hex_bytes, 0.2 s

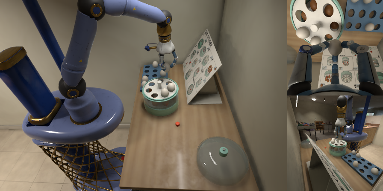R 49 553 830, 0 100 0, 53 0 85, 36, tips 0 -26 146, 23 13 146, -22 13 147. Base. Camera 780, -9 67 74, 99 13 0

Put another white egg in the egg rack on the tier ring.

73974284E7ED808879D9D800800800800800800800800800800800800
